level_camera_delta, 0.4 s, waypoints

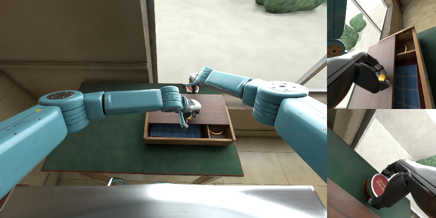R 162 604 536, 0 100 3, 2 -3 100, 63, tips 15 8 124, 21 85 126, 4 86 126. L 113 544 312, 0 100 0, -83 0 -56, 17, tips 15 -30 124, 21 -62 126, 3 -64 125. Base. Head 0 57. Camera 1458, 0 83 55, 100 0 0

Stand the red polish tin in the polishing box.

R500491500500500500497t500502500i500500499m500499499 L499499501500500500485t500484495i499514495m501506498
